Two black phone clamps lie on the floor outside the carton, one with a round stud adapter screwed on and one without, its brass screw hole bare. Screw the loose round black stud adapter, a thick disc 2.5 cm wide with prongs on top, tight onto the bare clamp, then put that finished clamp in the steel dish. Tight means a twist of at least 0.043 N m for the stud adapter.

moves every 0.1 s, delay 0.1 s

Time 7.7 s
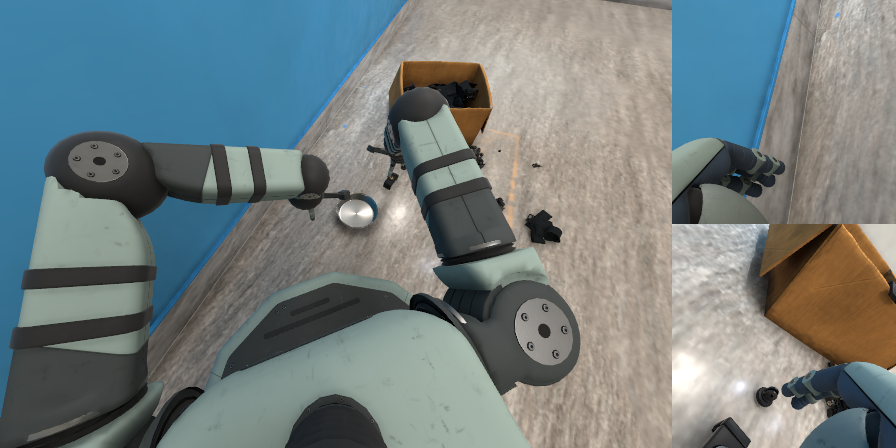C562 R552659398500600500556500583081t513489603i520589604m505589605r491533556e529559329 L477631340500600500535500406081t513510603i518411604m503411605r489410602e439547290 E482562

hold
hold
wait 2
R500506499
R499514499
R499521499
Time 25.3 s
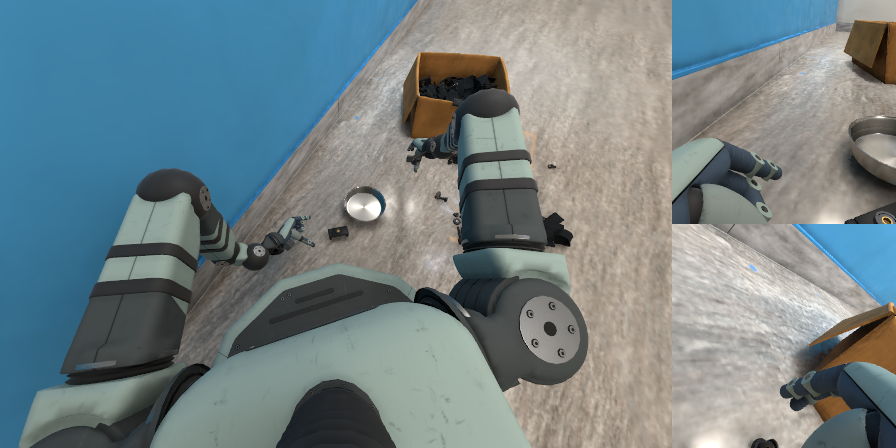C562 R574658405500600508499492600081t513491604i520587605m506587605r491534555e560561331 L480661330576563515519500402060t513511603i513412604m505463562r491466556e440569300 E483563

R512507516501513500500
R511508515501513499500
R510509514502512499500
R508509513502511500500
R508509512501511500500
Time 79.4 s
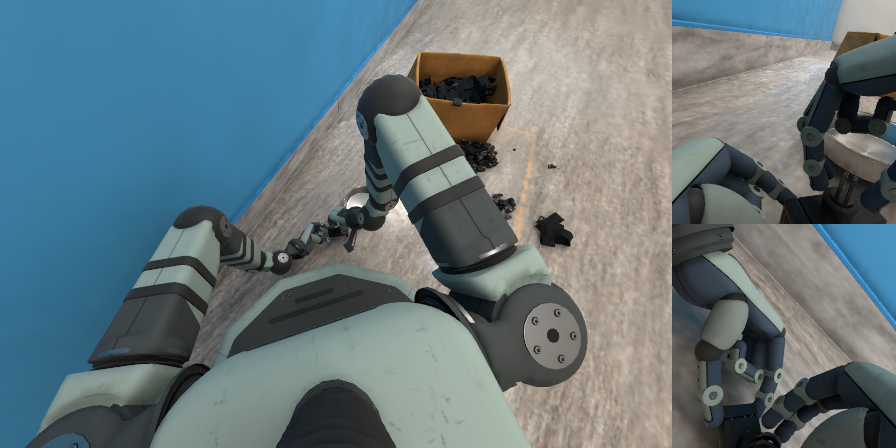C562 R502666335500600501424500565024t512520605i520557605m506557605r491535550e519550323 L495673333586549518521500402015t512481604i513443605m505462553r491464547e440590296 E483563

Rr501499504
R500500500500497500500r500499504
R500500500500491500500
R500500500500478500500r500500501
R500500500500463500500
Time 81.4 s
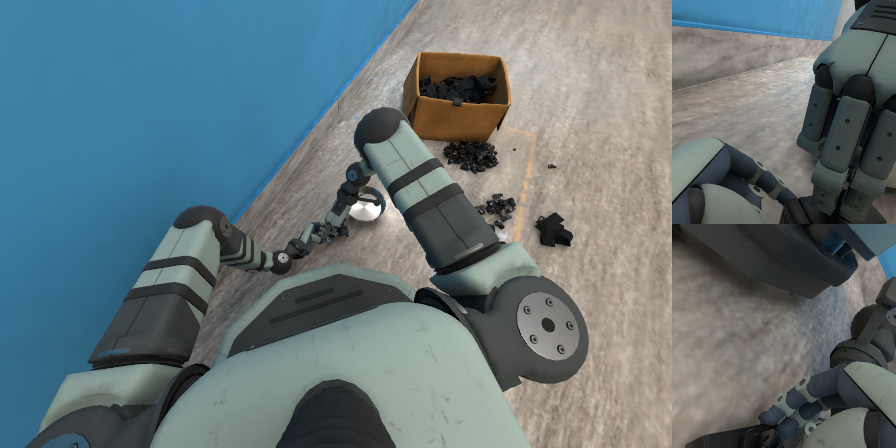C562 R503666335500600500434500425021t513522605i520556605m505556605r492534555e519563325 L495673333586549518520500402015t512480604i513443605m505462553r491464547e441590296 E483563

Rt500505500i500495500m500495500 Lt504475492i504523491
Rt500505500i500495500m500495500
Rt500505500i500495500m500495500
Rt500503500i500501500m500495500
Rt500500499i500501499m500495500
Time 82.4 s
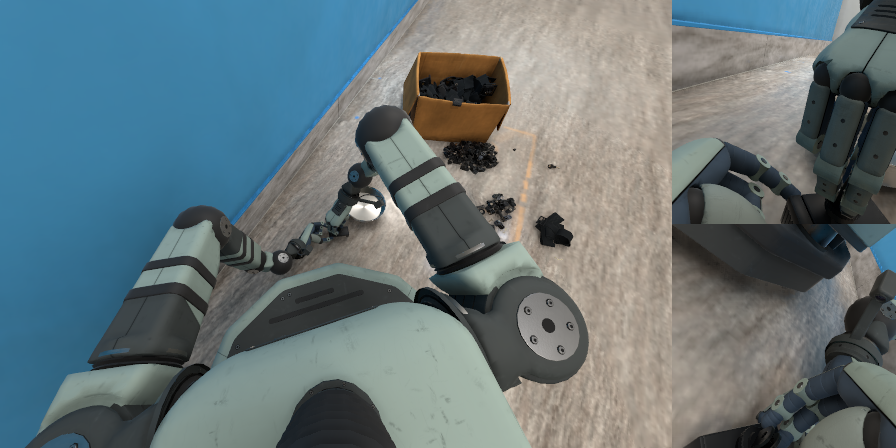C562 R503666335500600500423500436008t513529604i520552605m505546605r492534555e521561325 L495673333586549518521500402015t512480604i517443605m505462553r491464547e441590296 E483563

R500500500500535500500t501511497i499494498r500500497
R500499500500536500500i499493498m500497499e503490500
R499499499501536500500m499500500r500500498
R499499500501535500500m500501500r500500498
R499500500500535500500r500500498 Lt506475491
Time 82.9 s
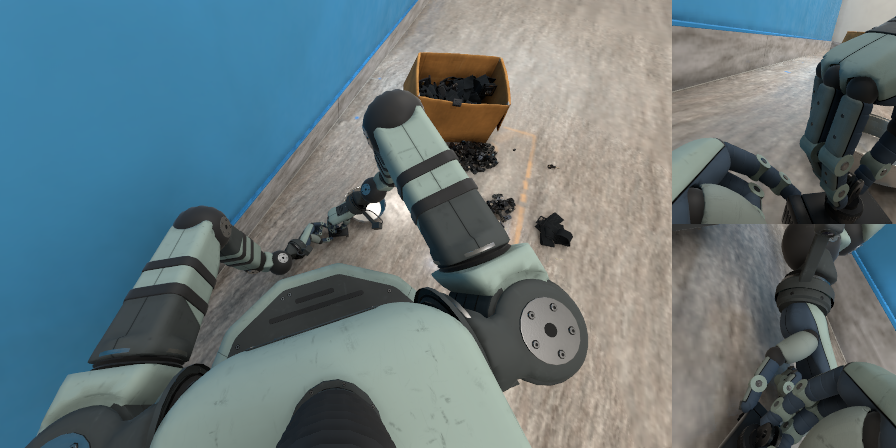C562 R503666335500600500401500489004t512531604i520552605m505543603r492534552e522556326 L495673333586549518520500402015t513480605i517443605m505462553r491464547e440590296 E483563

R499500500500535500500
R499500500500535500500m500501501r500500498
R499500500500535500500
R499500500501536500500 Lt506476492i500524490
R498499500501528500500t504510497r500501498
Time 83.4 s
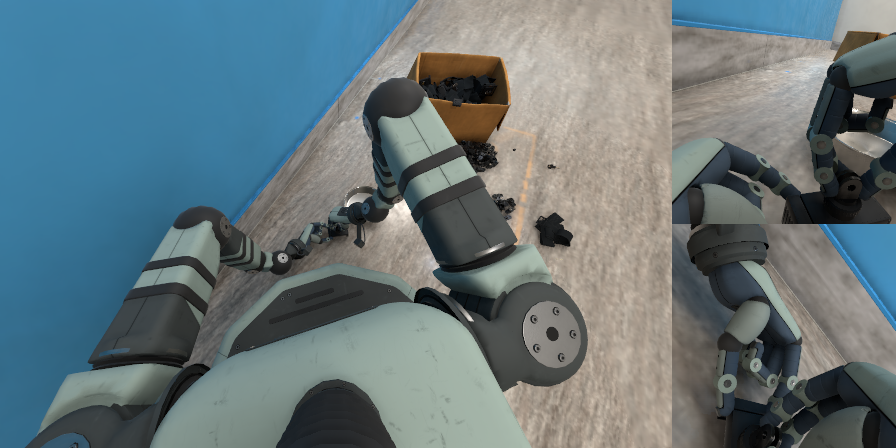C562 R503666335500600500417501556004t511530604i520551605m505543603r492534549e521551324 L494673333585549518521500402015t514480604i517443605m505462553r491464547e440590296 E483563

R498499500501514501500
R498500500
hold
Ri499494498m500502501r500501500
Rt502505499i499497499m500501501
Rt499500500i499500500m501500500r500499500
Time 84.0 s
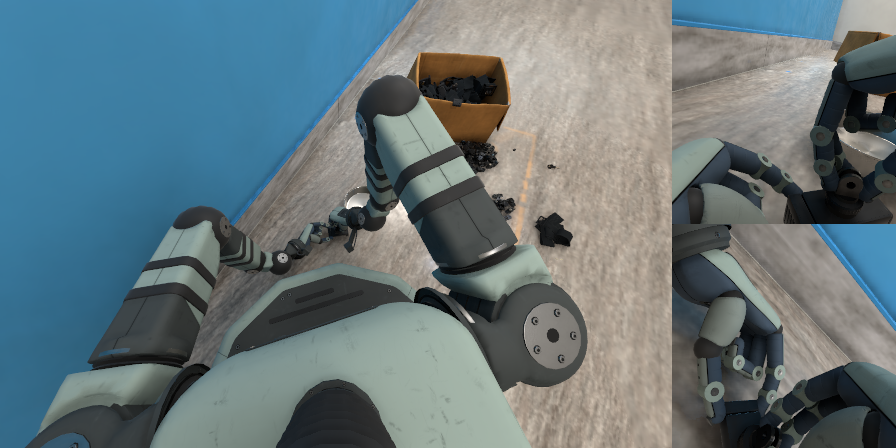C562 R503666335500600501425499566004t512530604i520551605m505543603r492535547e519550323 L494673333585549518521500402015t516480604i519443605m505462553r491464547e440590296 E483563

Rt500499500i500501500m500501500r500499500
Lt505475492i498525490
Rt501500499i500501500m500503500
Ri500502500
Rt501495500i500505500m500507500 Lt505474491i502522491
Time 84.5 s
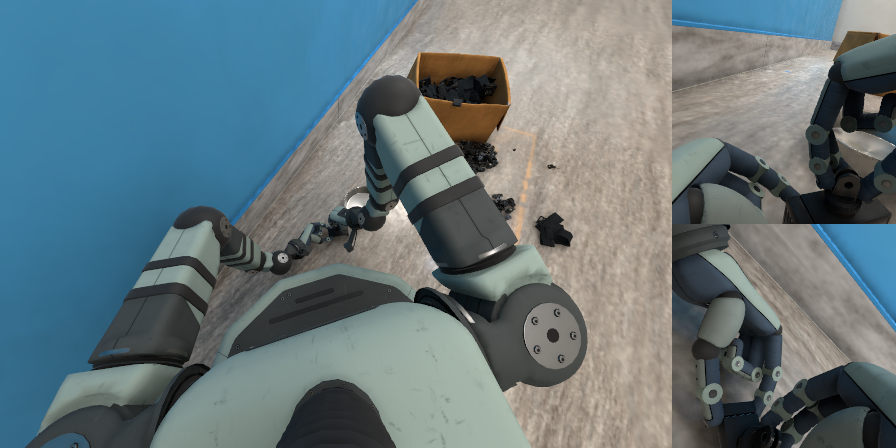C562 R503666335500600501425499566007t511528604i520553605m505544603r492535547e519550323 L495673333586549518520500402015t516481605i513444605m505462553r491464547e440590296 E483563

Rt502490501i500510500m500516502r500499504 Li503520492
Rt502488501i500508500m500518502r500500506
Rt502493500i500504500m500517502r500500506
Rt500499500i500499500m501505500r500500504 Lt498475491
Ri500498500m500498500r500499503
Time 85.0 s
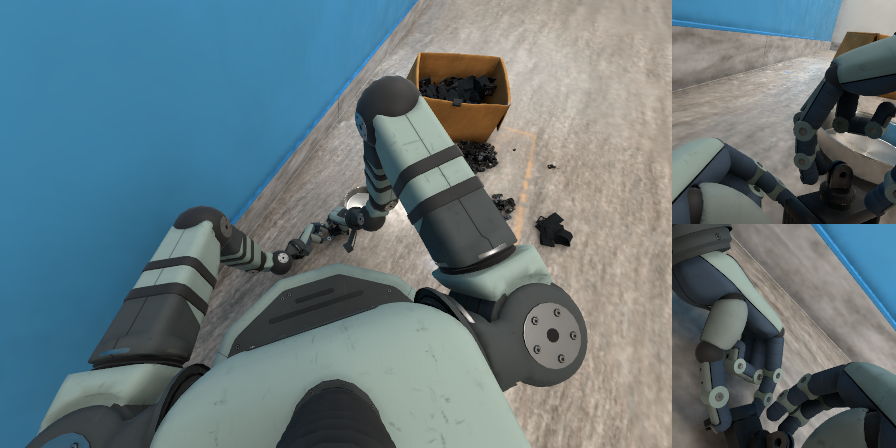C562 R502666335500600501425499566031t513518604i520562605m505562605r492534552e519550323 L495673333586548518520500402014t521480604i512443604m505462553r491464547e441590296 E483563

R500499500500496500500i500498500m500495500 Lt495476492i504522492
R500499500500490500500t500501500r500500501
R501499500500478499500i500499500
R500499499500463499500
R500499500500453500500 Li504524491
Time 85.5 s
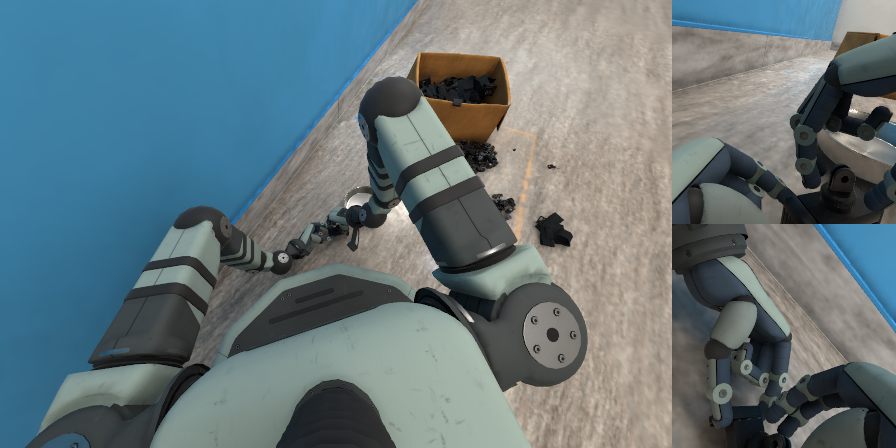C562 R502666335501600500412500547027t513520604i520559605m505559605r492534555e521552324 L495673333586549518520500402014t517479604i513442605m505462553r491464547e441590296 E483563

R500499500499449501500
R501499500500449500500
R501500499500449500500 Li497525489
R501500499500449500500 Lt506477492
R501499500500450500500
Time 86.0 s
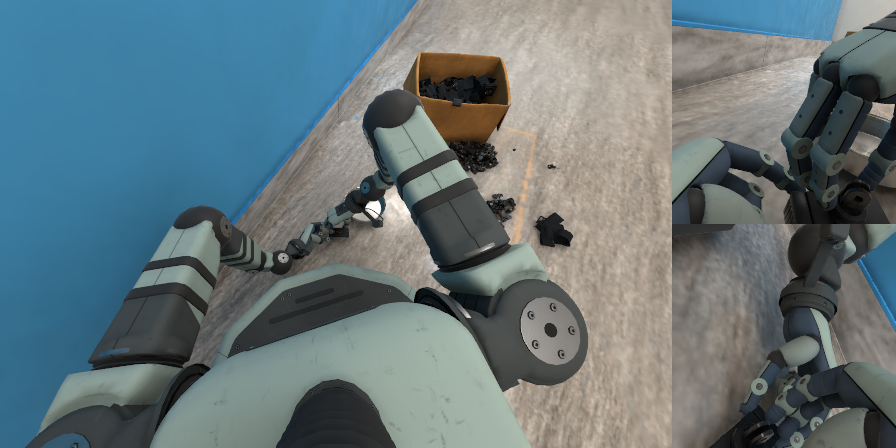C562 R503666335500600500409500459027t513520604i520559605m505559605r492534555e521559326 L495673333586549518520500402013t510478604i523444605m505462553r491464547e440590296 E483563

R500499500500450500500 Lt509477492i493525489
R500500500500450499500 Lt511477492
R500500500500460499500e494516498
R500499500500480499500 Li500524491
R501499500500495500500 Lt501475492i502522492
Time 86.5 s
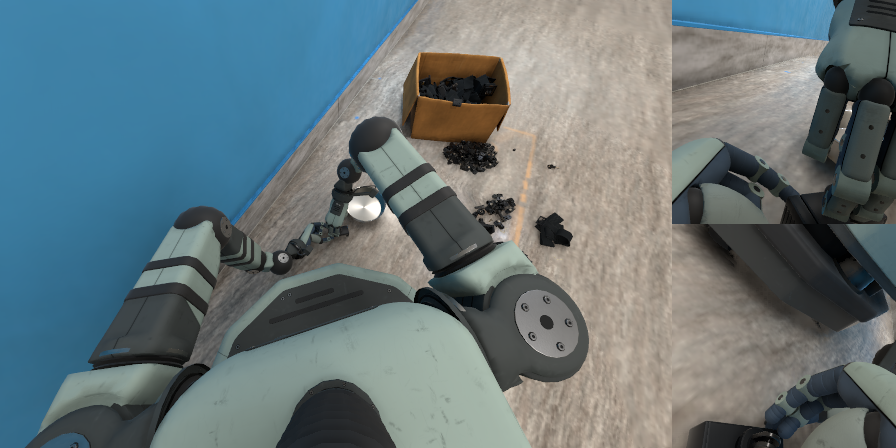C562 R503666335500600500463500407027t513520604i520559605m505559605r492534555e517567324 L495673333586549518520499402015t519480605i515443605m505462553r491464547e441590296 E483563

hold
Lt498475492i498524490
R500498500500499500500
R500498500500497500500
R500497500500495500500
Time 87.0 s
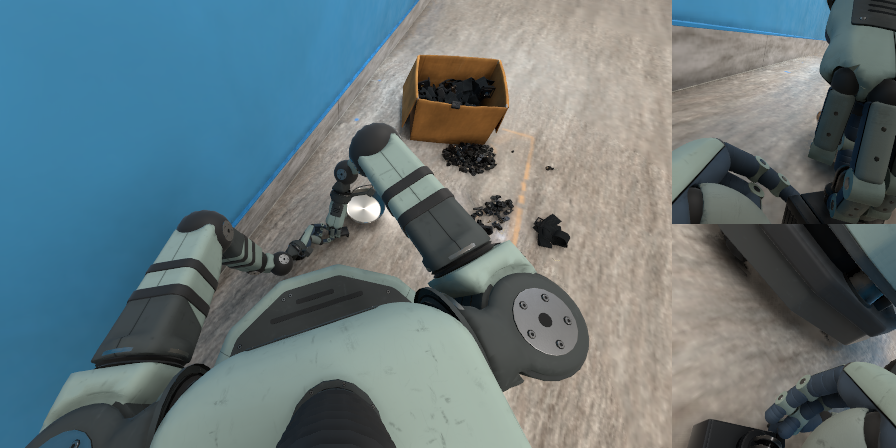C563 R503670332500600500469500405027t513520604i520559605m505559605r492534555e518571322 L495677331586549518521500402015t519480605i515443605m505462553r491464547e441594293 E483563

R501497500500495500500 Li502523491
R501498500500496500500
R500499500
Li496524489
R500499500
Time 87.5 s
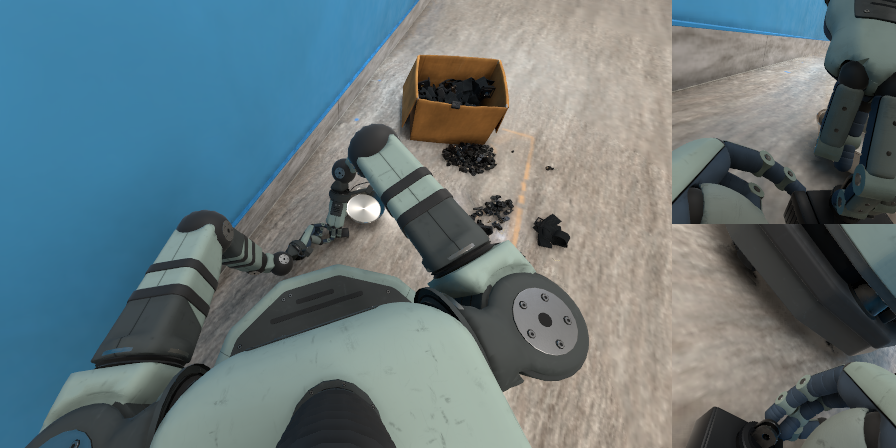C563 R503669332500600500475500403027t513520604i520559605m505559605r492534555e518571322 L495677331586549518521500402014t514480605i523444605m505462553r491464547e441594293 E483563

Lt506475491i495525489
Rt500503500i500497500m500497500
Rt500505500i500495500m500496500 Lt506475491i498523490
Ri500495500m500496500 Lt503474491i501522491
Rt500504500i500495500m500496500 Lt500475491i504521492
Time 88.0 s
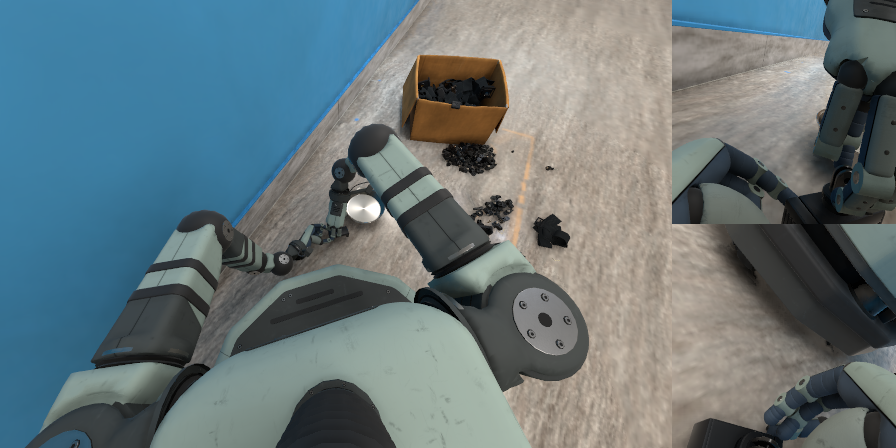C563 R503669333500600500475500403022t513522604i520557605m505557605r492534555e518571322 L495677331586549518521500402015t519480605i512444604m505462553r491464547e441594293 E483563

Rt500499500i500495500m500496500
Ri500495500m500496500 Lt498475492
Ri500495500m500495500
Ri500495500m500495500 Lt497475492
Ri500495500m500495500
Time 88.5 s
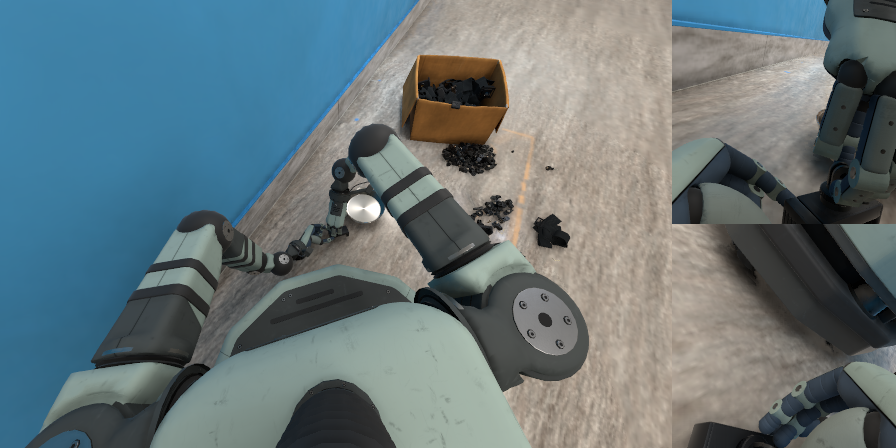C563 R503669333500600500475500403015t512522605i520549605m505551605r492534555e518571322 L495677331586549518521500402014t520480604i512443604m505462553r491464547e441594293 E483563

Ri500494500m500495500 Lt497475492i504522492
Rm500495500
Rt500502500i500498499m500499500
Rt501507499i499498499m500499499r500500499 Lt497476492i504523491
Rt501511498i498496498m500497498r500500498
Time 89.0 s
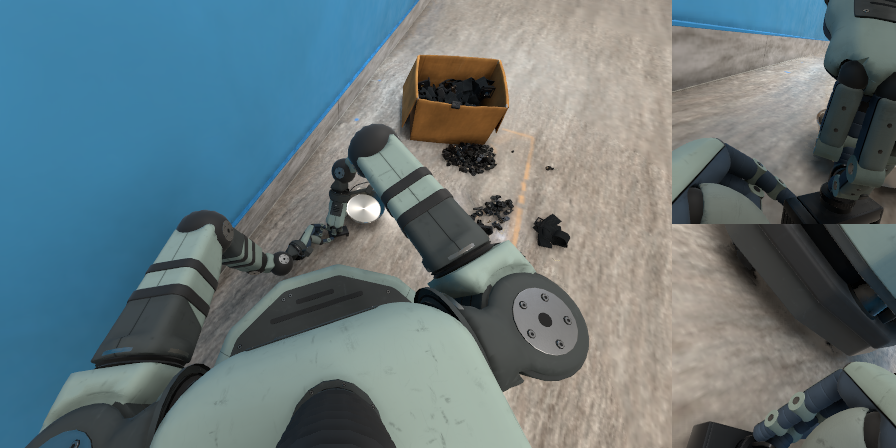C563 R503669332500600500475500403008t512523605i520542605m505545606r492534555e518571322 L495677331586549518521500402014t518480605i513443605m505462553r491464547e441594293 E483563

Rt501511497i499496498m500496497r500500497
Ri499496498
Rt501510497i499496498r500500498
Rt502511497i498496498m500496498r500500498
Ri499496498r500500498
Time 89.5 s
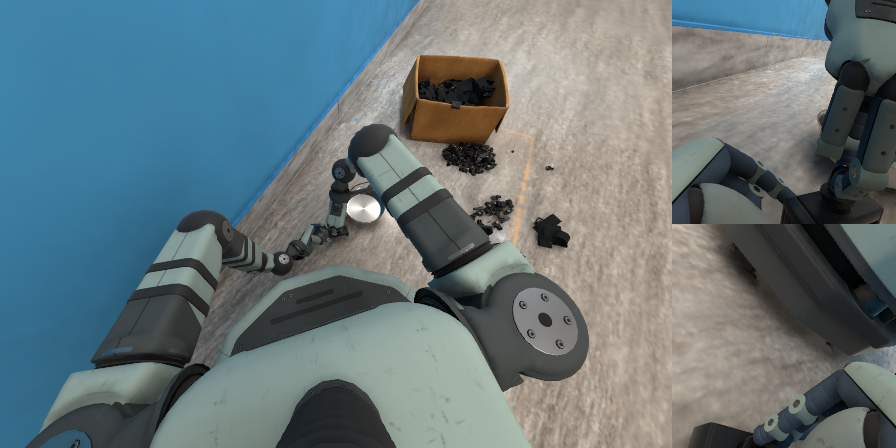C563 R503669332500600500475500403005t512526604i519541605m505545604r492534551e518571322 L495677331586549518521500402014t516479605i513442605m505462553r491464547e441594293 E483563

Ri499496498r500500498 Lt497476492
Ri499496497r500500498
hold
Rt502513496i498493497m499493497r500501498
R500499500500503500500
R499499500500508500500t501510497i499497499m499492497
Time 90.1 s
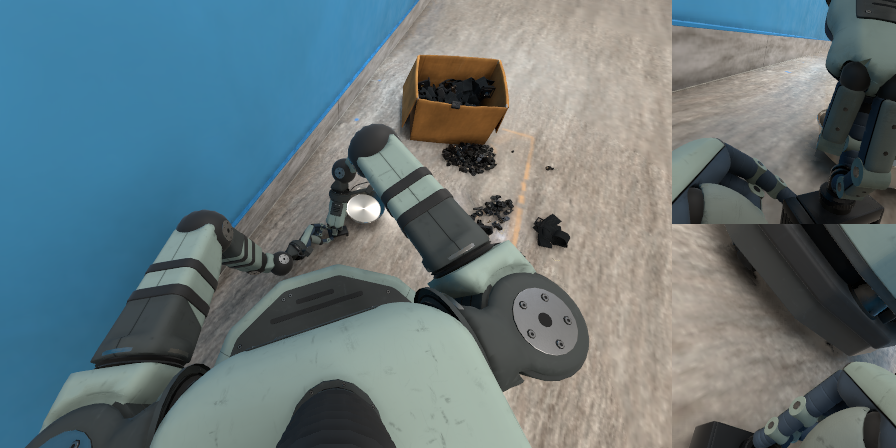C563 R503669332500600500475500403000t513529604i519538604m506545604r492534549e518571322 L495677331586549518521499402014t515479605i513442605m505462553r491464547e441594293 E483563

R499499500501512500500m499491497r500501499 Lt497477492i504525491
R499499500501514500500
R499499501501514500500m499491496
R499500502500514500500t500508498i499494498
R498500503501512500500t499507498m499492496 Lt502480494
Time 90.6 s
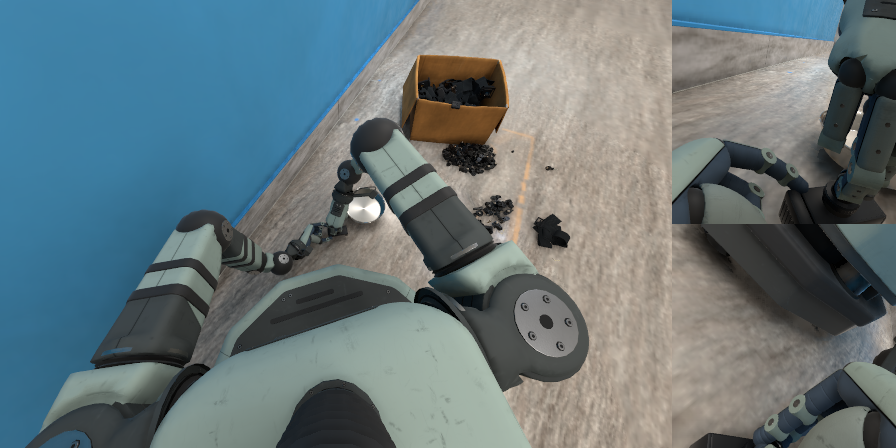C563 R503669332500600499455500411000t514531603i519540605m505545606r492536547e519568323 L495677331585549519522499402011t512476604i526442605m505462553r491464547e441594293 E483563

Lt504481493i490525489
Rm500491495
Lt505480493i490526488
hold
Lt502489497i493520493
